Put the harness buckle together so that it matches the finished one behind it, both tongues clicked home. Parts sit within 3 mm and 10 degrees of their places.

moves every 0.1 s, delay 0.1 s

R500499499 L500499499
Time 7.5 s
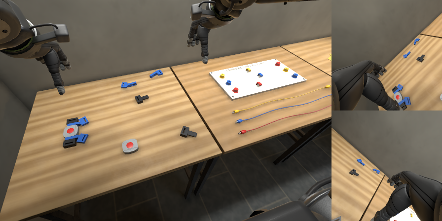C549 R520558357500600500472500596080t513490603i518589604m503589605r489590602l476588586e586502288 L436560329500600500528500404081t513510603i518411604m503410605r489410602l476412586e385523256

hold
Ri501500500r500491501l500498501
Rm501500500r500464495l502480506
Ri502500500m502500500r502447473l505455497
Rr502458456l506449473
Rr502481463l503469461
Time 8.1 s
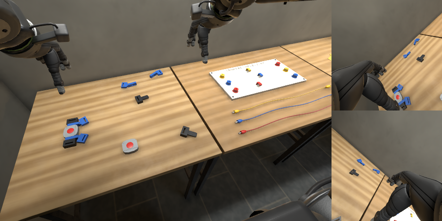C549 R520558357500600500472500596080t513490603i519589604m504589605r489552595l478564591e586502288 L436560329500600500528500404081t513510603i518411604m503410605r489410602l476412586e385523256

Rl502491469
Rl500500489
Rr500501496l501500496
Rr500500498
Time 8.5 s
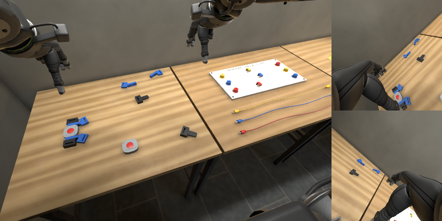C549 R520558357500600500472500596080t513489603i520589604m505589605r491533558l482532552e586502288 L436560329500600500528500404081t513510603i518411604m503410605r489410602l476412586e385523256

Li501500500r500509501l500502501
Rr500500499 Lm501500500r500536496l502520506
Li502500500m502500500r502553473l505545497
Lr502543457l506551473
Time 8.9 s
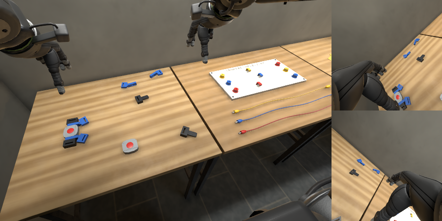C549 R520558357500600500472500596080t513489603i520589604m505589605r492533556l482532551e586502288 L436560329500600500528500404081t513510603i518411604m504411605r489424603l477418589e385523256

Lr502519463l503531461
Ll502509469
Ll500500489
Lr500499496l501500496
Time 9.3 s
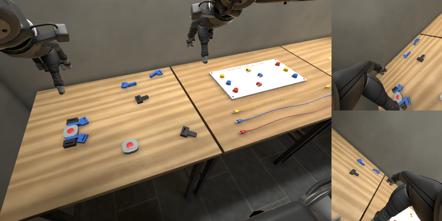C549 R520558357500600500472500596080t513489603i520589604m505589605r492533556l482532550e586502288 L436560329500600500528500404081t513511603i520411604m505411605r491467560l482468554e385523256

R501499498500501501500
R503497498499505505500
R508493499496511513500e510503493
R513488499492520525500e518506488
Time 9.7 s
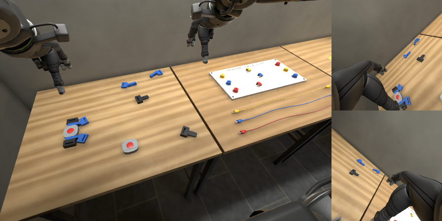C549 R520558357499600500473500596080t513489603i520589604m505589605r492533556l482532550e587502288 L436560329500600500528500404081t513511603i520411604m505411605r491466556l482468551e385523256

R519482500488529537500e527511481
R524475501483538550500e535517476
R528468504477545562500e541525473
R533461507470550575500e545535471
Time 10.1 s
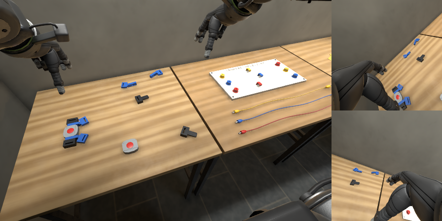C549 R524553357464593494499506600080t513489603i520589604m505589605r492533556l482532550e594505282 L436560329500600500528500404081t513511603i520411604m505411605r491466556l482468551e385523256

R538455512462553587500e547546472
R544453517454552598500e545557475
R549456523445548608500
R552465529435541616500
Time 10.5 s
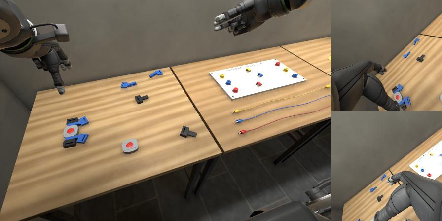C549 R533538360405529510526555579080t513489603i520589604m505589605r492533556l482532550e609518273 L436560329500600500528500404081t513511603i520411604m505411605r491466556l482468551e385523256

R549481536426532622500
R537501544419520625500
R515522549413509625500e495582536
R484540551409498621500
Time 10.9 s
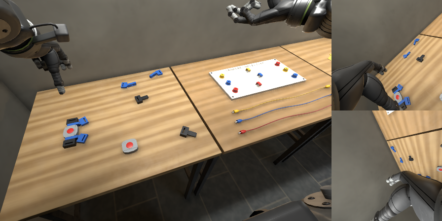C549 R550526373446443562444579523080t513489603i520589604m505589605r492533555l482532550e617543272 L435560329500600500528500404081t513511603i520411604m505411605r491466556l482468551e384523256

R447551547406489613500
R411556537406484601500e455542567 L499500498
R386559524406484584500
R376565509407488563500
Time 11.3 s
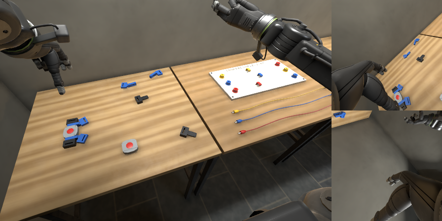C549 R543542390491498600407465491080t513489603i520589604m505589605r492533555l482532550e609564288 L435560329500600500528500404081t513511603i520411604m505411605r491466556l482468551e384523256

R385574496412495539500e442492558
R410584486420502515500e446484548
R442588480432506494500e455479536
R473585477444507480500e463479527
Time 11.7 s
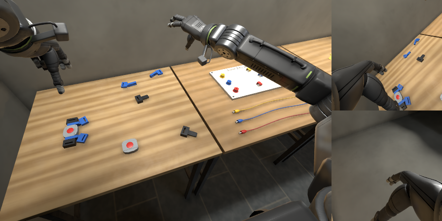C549 R506567392464570562440432542080t513489603i520589604m505589605r492533555l482532550e593564307 L436559329500600500528500404081t513511603i520411604m505411605r491466556l482468551e385522256

R496573476456506474500e471479520
R508558476466504474500
R512541479474503478500e483487510
R511526483482502484500
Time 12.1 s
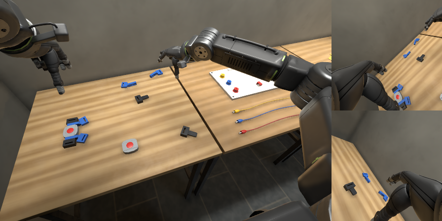C549 R501593384485597517435478572080t513489603i520589604m505589605r492533555l482532550e583558314 L436560329500600500528500404081t513511603i520411604m505411605r491466556l482468551e385523256

R507515489489501490500
hold
hold
hold
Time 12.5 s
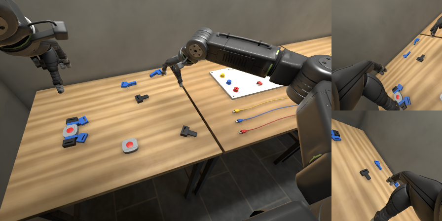C548 R506600382499600501433499575080t513489603i520589604m505589605r492533555l482532550e583556320 L438560331500600500529500404081t513511603i520411604m505411605r491466556l482468551e389523258

R500499499500500499500
hold
hold
B502500500
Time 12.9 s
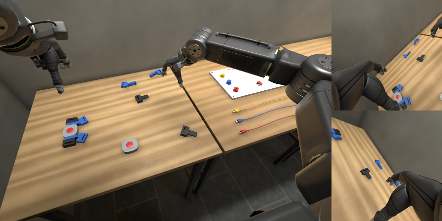C548 R506600382500600500433500575080t513489603i520589604m505589605r492533555l482532550e583556320 L438560331500600500529500404081t513511603i520411604m505411605r491466556l482468551e389523258

B509501500
B519503500
B531505500
R498502502 B540506500
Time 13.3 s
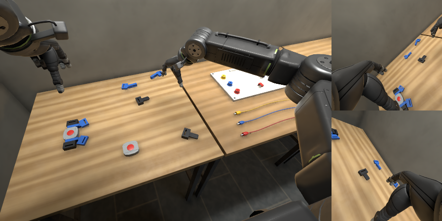C548 R506598383500600500434500575080t513489603i520589604m505589605r492533555l482532550e582554321 L438557332500600500529500404081t513511603i520411604m505411605r491466556l482468551e388521258

B547507500
B550507500
B551507501
B548507501
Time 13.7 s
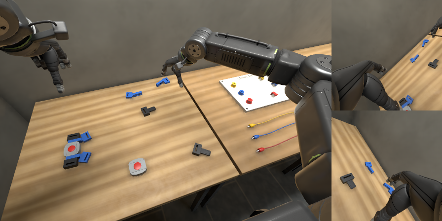C547 R506596382500600500433500575080t513489603i520589604m505589605r492533555l482532550e584552318 L438556332500600500529500404081t513511603i520411604m505411605r491466556l482468551e390519255

B542506500
B533505500
B523503500
B511502500
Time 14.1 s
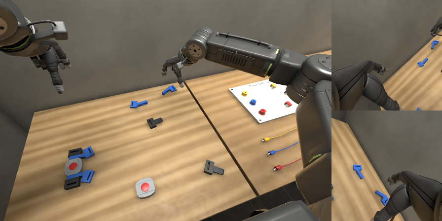C548 R506597386500600500433500575080t513489603i520589604m505589605r492533555l482532550e583552322 L438556335500600500529500404081t513511603i520411604m505411605r491466556l482468551e389520259

hold
hold
hold
hold
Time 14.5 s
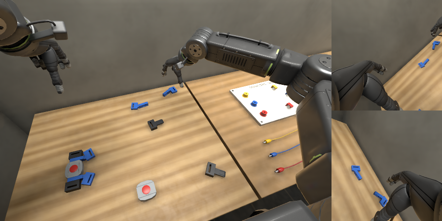C548 R506596385500600500433500575080t513489603i520589604m505589605r492533555l482532550e583552323 L438556334500600500529500404081t513511603i520411604m505411605r491466556l482468551e388520261

hold
hold
hold
hold
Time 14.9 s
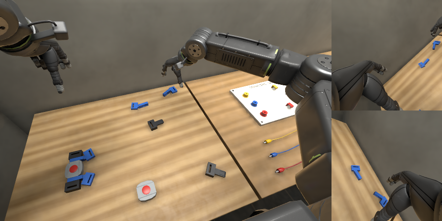C547 R507597383500600500433500574080t513489603i520589604m505589605r492533555l482532550e584553321 L439556331500600500530500405081t513511603i520411604m505411605r491466556l482468551e390520257

hold
hold
R500501500t500501500i500496501m500498500 L501503502t500498500i500504501m500502500
R499501501t500507501i500490501m500493500 L503506504500501500500t500493501i500510501m500507500e504497504
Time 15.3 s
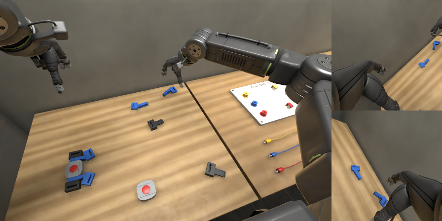C547 R507597383500600500433500574080t513490603i520589604m505589605r492533555l482532550e584553322 L439556331500600500530500405081t513510603i520411604m505411605r491466556l482468551e390520257

R498502502500499500500t500512501i500486501m500488500 L505510507t500488501i500514501m500512500e507494505
R497503504t500515501i500488500m500488500 L507513510500502500500t500485501i500512500m500512500e509491506
R497504505500498500500t500512500i500489500m500488500 L509516514500503500500t500494500i500504500m500511500
R497505507t500512500i500489500m500488500 L510519517t500495500i500503500m500505500
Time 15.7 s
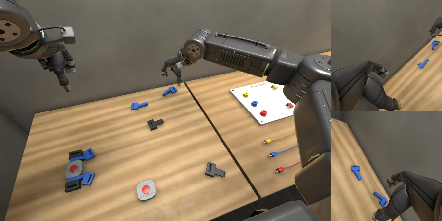C547 R506598384500600500432500573059t513503605i520573606m505576605r492533555l482532550e583553322 L441560334500600500529500404059t513497605i520427606m505423605r491466556l482468551e392518258

R497506508500498500500t500513500i500489500m500488500 L512522519501503500500t500495500i500502500
R497507509t500511500i500495500m500489500 L513524521501503500500t501480498i499510499m500507499r500500498l500500498
R497508509501498500500t500503500i500495500m500495500 L513526523501504500500t500496500i500501500m500503500r500500499l500500499
R497509510501498500500t500503500m500496500 L513527525501504500500t500504500m500499500
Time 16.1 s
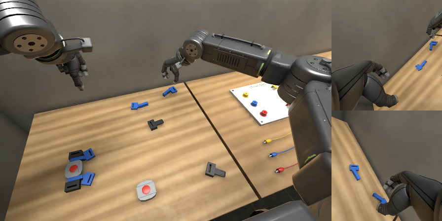C547 R505600387500600500431501572032t513517605i520562606m505562605r492533555l482532550e580554323 L444567340500600500526500403040t513485604i519433605m505431605r492466555l482468549e395520264

R496509511t501509498i500493499m500495499l500501499 L514529527501504500500m500497500r500500501l500500501e516513525
R495509511500498500500t500501500i500499500m500499500 L516531529501505500500
R495508512500497500500t500499500i500501500 L517532529501505500500
R495509511 L518532528501505500500
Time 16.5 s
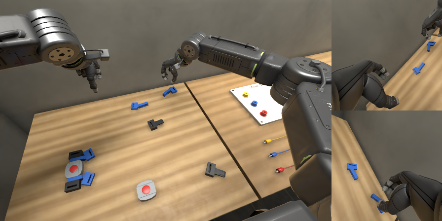C547 R504603390500600500429500570024t513521604i520558605m505559605r492533555l482533550e577556324 L449576349500600500521500402051t513492604i520429606m505428605r492466556l482468550e400523271

R495509511500497500500l500500501 L518532528501505500500
R495509511 L517533528501504500500
R495509511501497501500 L516533528501504499500e523521524
R495510510 L516534528501504499500
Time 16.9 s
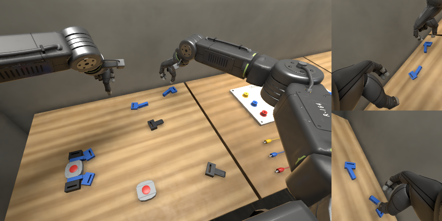C547 R502606394500600499427501568028t513519604i520559605m505560605r492533555l482533550e572558326 L454586359500600500516500401051t513493604i520429606m505428605r492466556l482468550e406530279

R496511509501498500500 L516533529501505500500
R497512508500498500500 L516532528501505500500
R498512507 L515530527501505500500
R497512506500499500500 L514529525501504500500
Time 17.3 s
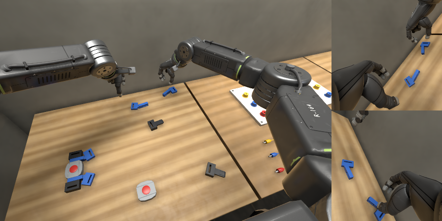C547 R497611395500600500425500567028t513519604i520560605m505560605r492533555l482533550e564561323 L455598366500600499510499401051t513493604i520429606m505428605r492466556l482468550e409538284

R498512504 L512529522501503500500
R498511503 L510530518501502500500
R498511502 L507529514
R499511501 L505529510
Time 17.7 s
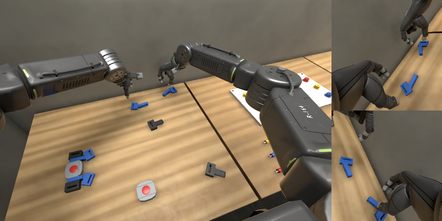C547 R497615397500600500425500566028t513519604i520560605m505560605r492533555l482533550e561564323 L459608373500600499507499400051t513493604i520429606m505428605r492466556l482468550e416545289

R499510500 L504527507e514518506
R499508500 L503524505
R498506499 L502520503
R498505499 L501517502
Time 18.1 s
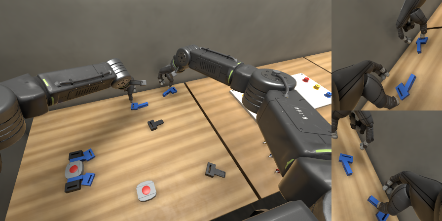C547 R496619397500600500425500566028t513519604i520560605m505560605r492533555l482533550e559565323 L461616376500600500507500400051t513493604i520429606m505428605r492466556l482468550e421551291

hold
L500505500
R500500498
hold
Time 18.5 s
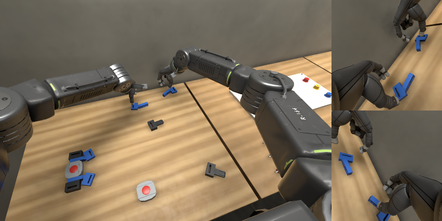C547 R496620398500600500425500566028t513519604i520560605m505560605r492533555l482533550e558566323 L461620376500600500507500400051t513493604i520429606m505428605r492466556l482468550e423554291

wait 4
R499498497 L499498497
hold
hold
R500498498
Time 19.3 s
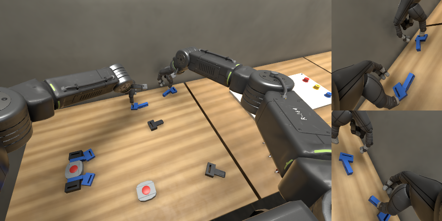C547 R496620397500600500425500566028t513519604i520560605m505560605r492533555l482533550e558566323 L461620376500600500507500400051t513493604i520429606m505428605r492466556l482468550e423554291

hold
hold
R499501498 L499501498
R499503498 L499503499
R499506498500499500500 L499507499500501500500
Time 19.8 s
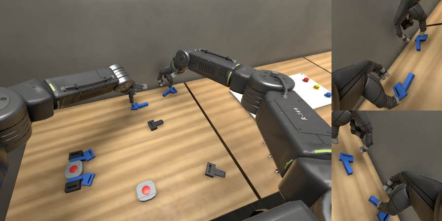C547 R496620397500600500425500566028t513519604i520560605m505560605r492533555l482533550e559566323 L461620376500600500507500400051t513493604i520429606m505428605r492466556l482468550e422554291

R500508499 L500509499
R500510500 L500512499
R499512500 L500513499
R499513500 L500514499
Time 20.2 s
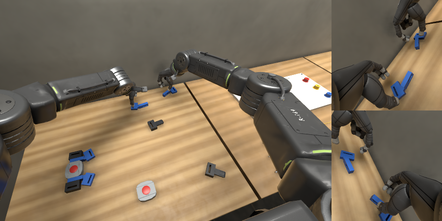C547 R496623397500600500424500566028t513519604i520560605m505560605r492533555l482533550e558568323 L461623376500600500506500400051t513493604i520429606m505428605r492466556l482468550e423556291

R499514500 L500515499501500499500
R500514499 L500514499
R500513499 L500514499
R500513498 L500513498
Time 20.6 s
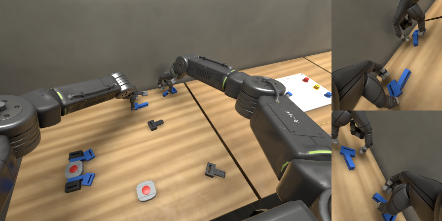C547 R496628398500600499424500566028t513519604i520560605m505560605r492533555l482533550e556570323 L461628377500600500506500400051t513493604i520429606m505428605r492466556l482468550e424559291

R499511499 L500512498
R499509499 L500510498
R499506499 L499508498
hold
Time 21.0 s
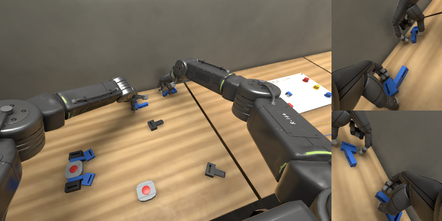C547 R496632398500600499424500565028t513519604i520560605m505560605r492533555l482533550e554572323 L461632377501600501506501400051t513493604i520429606m505428605r492466556l482468550e425562291

R500501498
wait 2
R500500498
R499501498
hold
